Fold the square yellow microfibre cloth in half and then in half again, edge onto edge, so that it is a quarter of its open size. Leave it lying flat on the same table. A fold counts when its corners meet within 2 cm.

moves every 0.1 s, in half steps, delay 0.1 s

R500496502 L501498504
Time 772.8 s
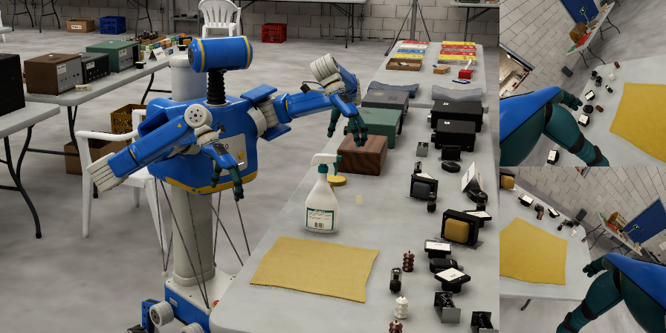C519 R482669690500600500566500425096t515488623i521606624m504606625e394662709 L571641725500600501434500575096t515512623i521394624m504394625e584626814

R500494502 L501494504
R501488504e502492500 L501488504e500492498
R499478504e500480500 L500476502e500480498
R499466504e500468500 L499466502e500468498
R499456502e500460500 L499456504e500460498
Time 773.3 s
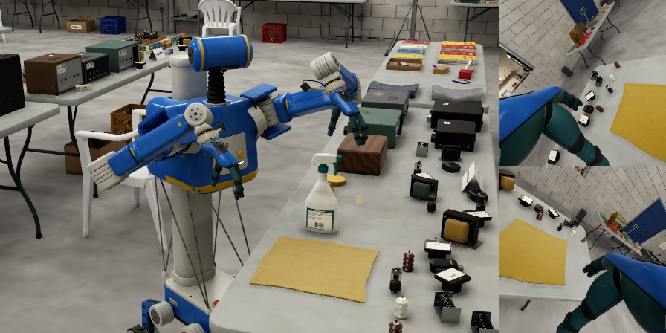C519 R482667690500600500566500425096t515488623i521606624m504606625e394661709 L571639725500600501434499575096t515512623i521394624m504394625e584625814

R500446502e503452497 L499448504e500454498
R501438504e505448497 L501440504e497448497
R501438504e505446497 L501438504e497448497
R501444504e502450500 L501442504e498448499
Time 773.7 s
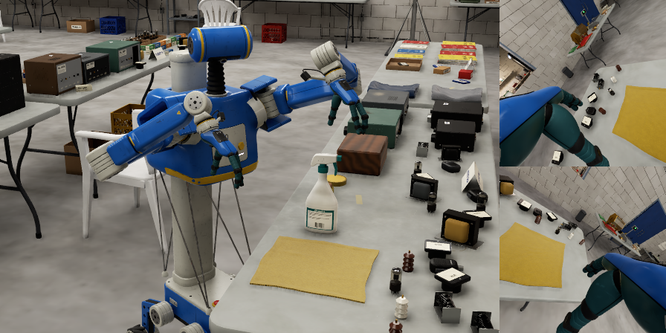C519 R482658690500600500566500425096t515488623i521606624m504606625e394652709 L571630725500600501434499575096t515512623i521394624m504394625e584616814

R499448502e500452500 L499448502e500452498
R499446502e502450500 L500448502e500450498
R499446502e502450500 L501448504e500450498
R501446504e502450500 L501446504e500450500
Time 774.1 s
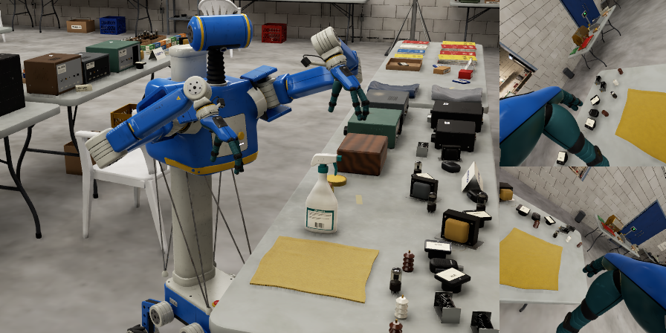C519 R482648690500600500566500425096t515488623i521606624m504606625e394642708 L570620725500600501434500575096t515512623i521394624m504394625e583606814

R501446504e502450500 L501446504e500450498
R501446504e502450500 L499446504e500450498
R500446502e502450500 L499446504e500450498
R500446502e502450500 L499446504e500450498
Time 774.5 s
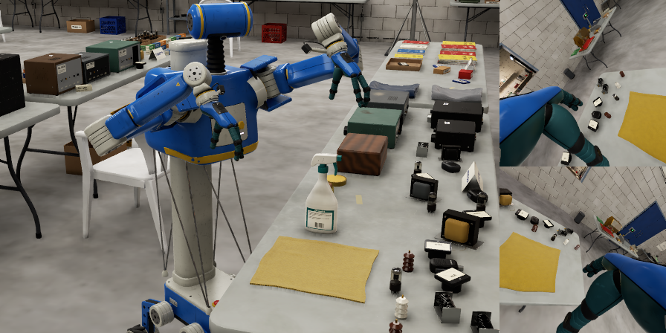C519 R482638690500600500566500425096t515488623i521606624m504606625e395632708 L571610725500600501434500575096t515512623i521394624m504394625e583596814

R500446502e502448500 L501446504e500450498
R499446504e500450500 L501448504e500450498
R499448504e500450500 L501450504e500450498
R499446504e502452500 L501446504e500450498
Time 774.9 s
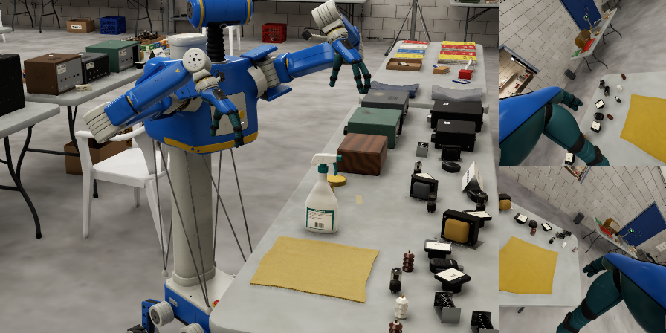C519 R482628690500600500566500425096t515488623i521606624m504606625e395622708 L571600725500600501434499575096t515512623i521394624m504394625e583587814

R501446504e502450500 L501446504e500450498
R501448504e502450500 L500448502e500450498
R501446504e502450500 L499448502e500450498
R499446502e502450500 L499446504e500450498
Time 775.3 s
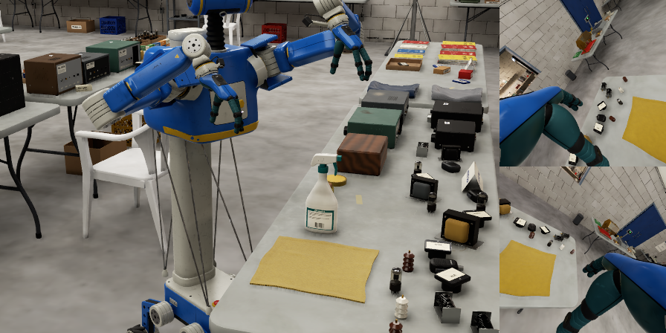C519 R482619690500600500566500425096t515488623i521606624m504606625e394613708 L571591725500600501434500575096t515512623i521394624m504394625e583577814

R499448502e500452500 L499448504e500452500
R499456504e498454500 L501454504e502456500
R501464504e498462500 L501464504e502462501
R501474504e500474500 L501476504e502474500
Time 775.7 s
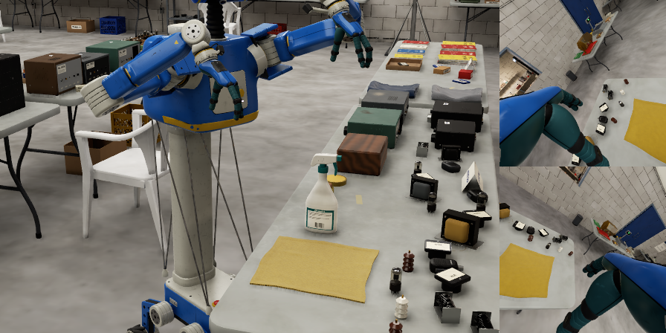C519 R482609690500600500566500425096t515488623i521606624m504606625e394603709 L570581725500600501434500575096t515512623i521394624m504394625e583567814

L501486504
hold
hold
R500494502
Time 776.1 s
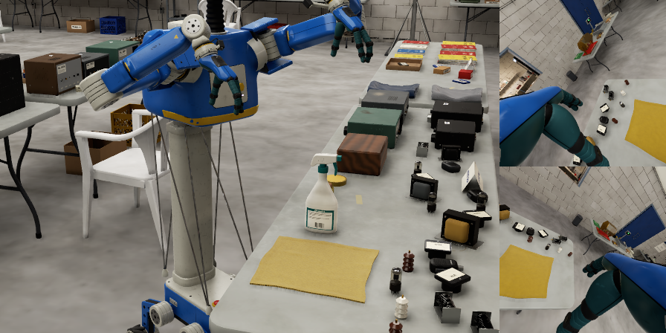C519 R482607690500600500566500425096t515488623i521606624m504606625e394600709 L571579725500600501434499575096t515512623i521394624m504394625e584564815

hold
hold
B500499501
B501494503
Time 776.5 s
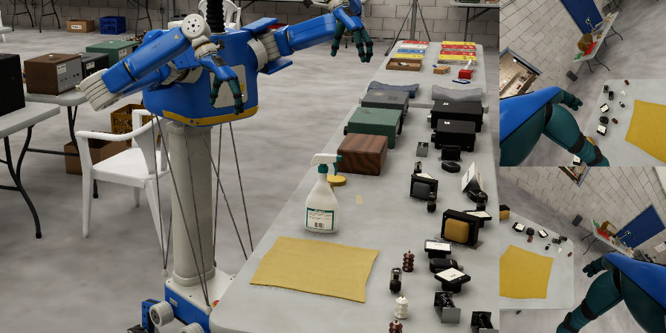C519 R482607690500600500566500425096t515488623i521606624m504606625e394600709 L571578725500600501434499575096t515512623i521394624m504394625e584564814

B503486508
B505478513
L492498494 B507469518
B508462522
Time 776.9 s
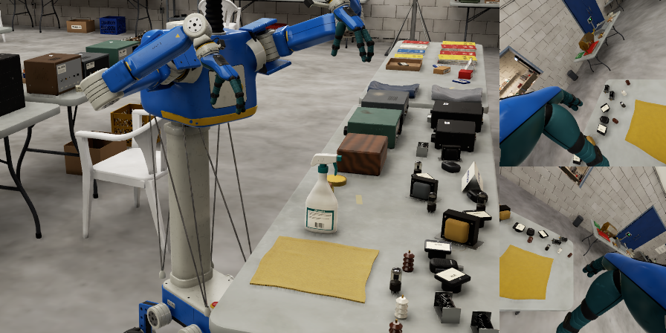C519 R484606688500600500567500426096t515488623i521606624m504606625e394600703 L571578725500600500433500574096t515512623i521394624m504394625e581564813

B510455526
B511449530
B513443534
B514439536
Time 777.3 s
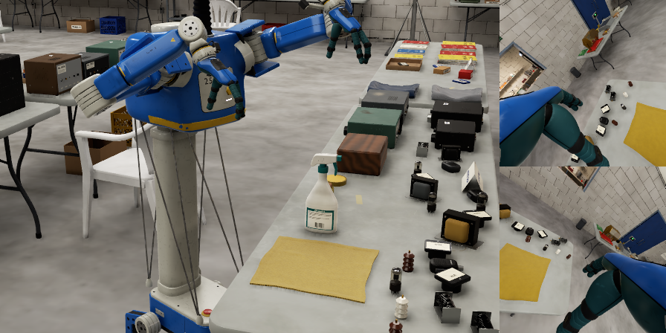C519 R482606674500600500573500431096t515488623i521606624m504606625e392600684 L567578717500600500428500569096t515512623i521394624m504394625e571564806

B516434539
B516432541
B517429542
B517427543
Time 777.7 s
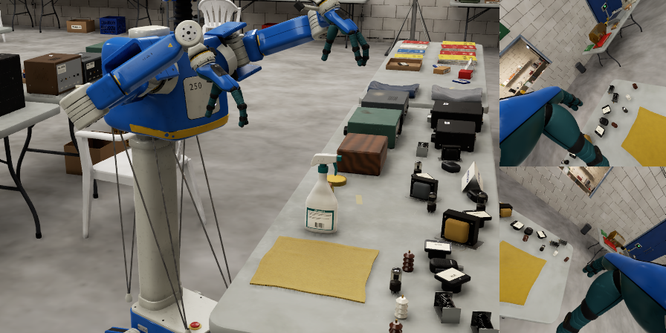C519 R484606655500600500580500440096t515488623i521606624m504606625e394600655 L563578707500600500420500560096t515512623i521394624m504394625e558564797

B518426543
B517428543
B517430541
B516434539
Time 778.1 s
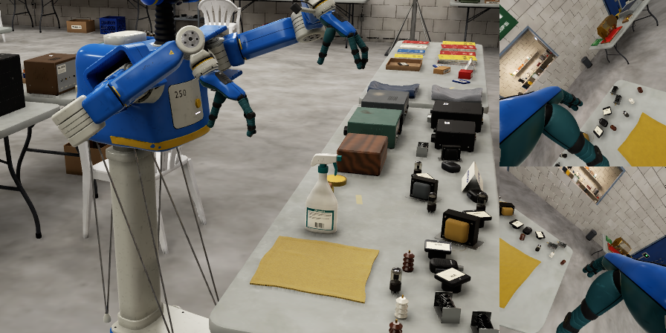C519 R488606633500600500587500450096t515488623i521606624m504606625e399600622 L560578694500600501413500550096t515512623i521394624m504394625e544564783

B515436538
B513441535
R500494510 B512446532
B511452529
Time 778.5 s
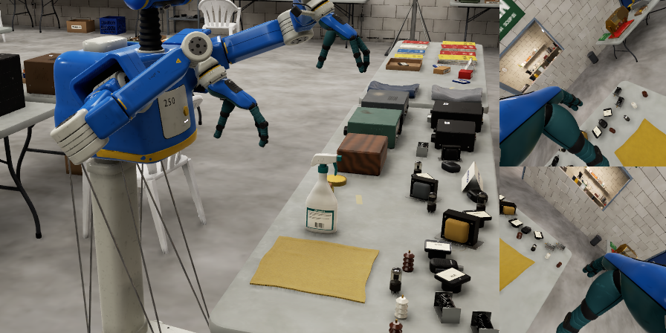C519 R494607614500600501592500460096t515488623i521606624m504606625e407600594 L559578682500600501408499540096t515512623i521394624m504394625e533564770

B509459524
B508466520
B506473515
B504482511
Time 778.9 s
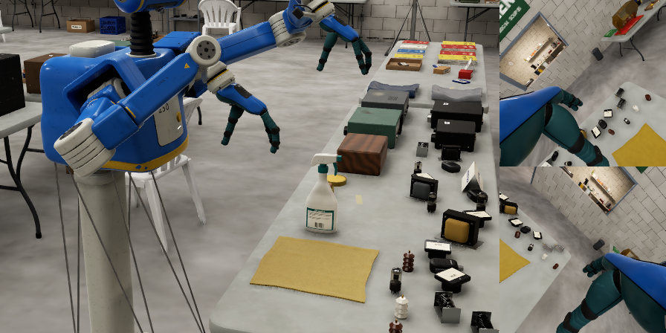C519 R499607602500600501594500467096t515488623i521606624m504606625e414600575 L559578675500600501406499533096t515512623i521394624m504394625e527564761

B502490506
hold
hold
hold
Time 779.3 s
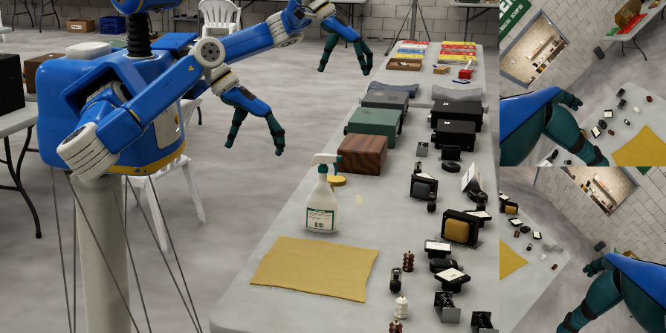C519 R501607598500600501595500469096t515488623i521606624m504606625e417600570 L560578673500600501405499531096t515512623i521394624m504394625e525564759

hold
hold
hold
hold
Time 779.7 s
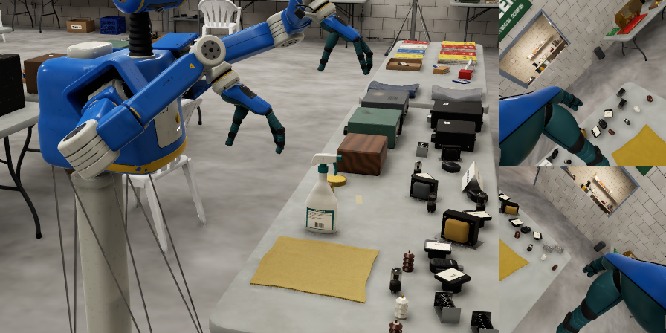C519 R501606600500600500595500469096t515488623i521606624m504606625e416600570 L560578675500600500405499531096t515512623i521394624m504394625e525564758

hold
hold
hold
L499498504
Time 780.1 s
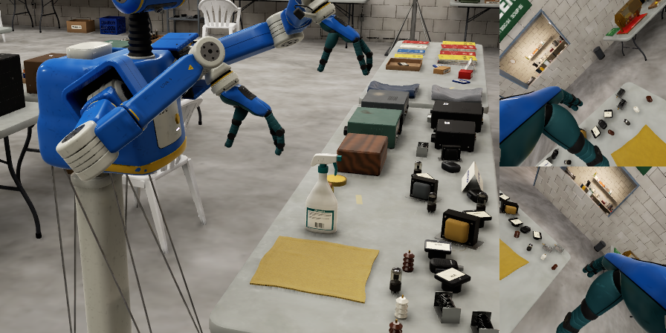C519 R501606599500600500595500469096t515488623i521606624m504606625e416600570 L559578673500600501405500531096t515512623i521394624m504394625e525564758

Le493480504
Le484460512
Le477446516
Le473444515
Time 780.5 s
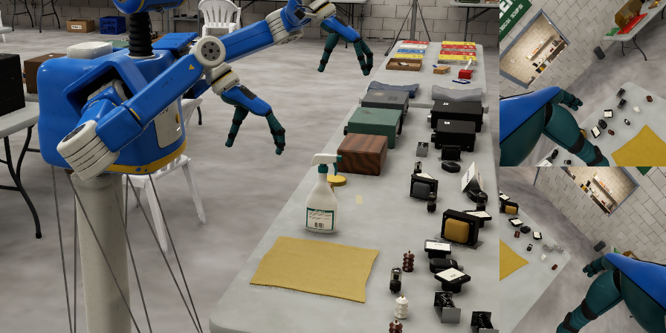C519 R501606599500600500595500469096t515488623i521606624m504606625e416600570 L560579674500600501405499531096t515512623i521394624m504394625e524560759

Le472446511
Le471446509
Le470450505
R499498502 L499496504e476462502
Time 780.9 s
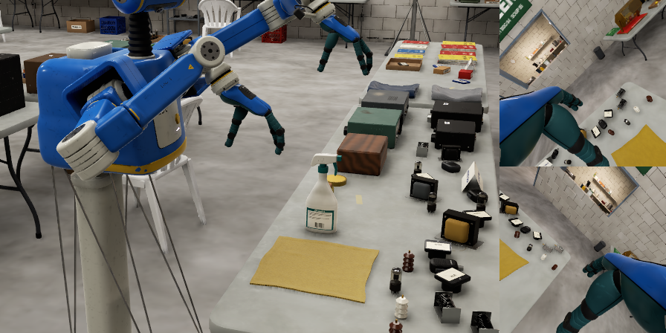C519 R501606599500600500595500469096t515488623i521606624m504606625e416600570 L559578673500600501405499531096t515512623i521394624m504394625e519550761

hold
hold
hold
R513508511t500503501i500497501m500496500 L507514511t500497501i500503501m500504500
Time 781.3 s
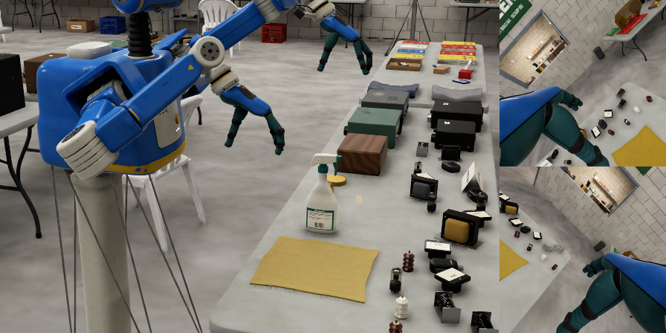C519 R501606599500600500595500469096t515488623i521606624m504606625e416600570 L559578674500600501405499531096t515512623i521394624m504394625e515545762

R529520520t500512501i500488501m500488500 L517534521t500489501i500512501m500512500
R553540533m500488500 L530562534502498500500t500488501m500512500
R570552543500500502500t500512500i500489500m500488500 L541584544t500488500i500511500m500512500
R580564551t500511500i500490500m500488500 L546598547502496501500t500489500i500511500m500512500
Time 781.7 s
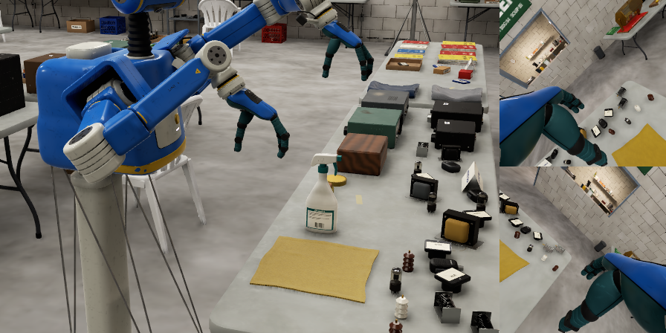C519 R506610601500600500595500469082t515498625i521595626m504596625e421602571 L562584676500600501405500531083t515503625i521405626m504404625e517548765

R580564551t500512500i500488500m500488500 L546600547t500488500i500512500m500512500e517540529
R577568550t500513500i500489500m500488500 L543600543502498500500t500487500i500511500m500512500e514538525
R574568546500500500500t500511500i500489500m500488500 L539598542502498500500t500489500i500511500m500512500e514540524
R572570545t500510500i500490500m500489500 L536600541504498499500t500490500i500510500m500510500e516546517
